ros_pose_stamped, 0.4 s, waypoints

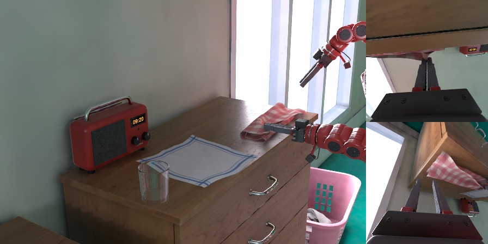R 218 -589 969, 57 -21 -79, 35 94 1, 30. L 441 -330 904, 72 -69 -2, 69 72 0, 2. Camera 961 1155 1504, -15 -93 -35, -99 16 -3
right_pose: {position: {x: 0.2178, y: -0.5886, z: 0.9689}, orientation: {x: 0.168, y: 0.932, z: -0.054, w: 0.317}}
right_gripper: {position: 0.0299}
left_pose: {position: {x: 0.4406, y: -0.3300, z: 0.9043}, orientation: {x: 0.264, y: 0.664, z: -0.261, w: 0.649}}
left_gripper: {position: 0.0022}

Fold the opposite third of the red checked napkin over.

right_pose: {position: {x: 0.2180, y: -0.5890, z: 0.9692}, orientation: {x: 0.168, y: 0.931, z: -0.054, w: 0.318}}
left_pose: {position: {x: 0.4403, y: -0.3257, z: 0.9041}, orientation: {x: 0.264, y: 0.664, z: -0.261, w: 0.649}}
left_gripper: {position: 0.0142}
